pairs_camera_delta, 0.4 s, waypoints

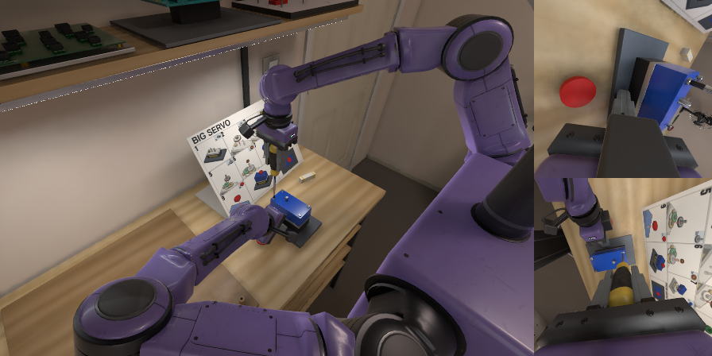R 23 -43 672, -1 73 68, -74 -46 49, 30. L 44 152 768, 42 24 87, 52 -85 -1, 0. Base. Camera 1523, 1 -73 -68

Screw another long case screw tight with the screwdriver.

R: position x=-1 y=-7 z=-5 rotation rx=+0.0 ry=-21.8 rz=-20.5 grip=-9 | L: position x=+0 y=+3 z=+3 rotation rx=-0.4 ry=+0.0 rz=+0.1 | base forward=+0 left=+0 turn_left=+0.0
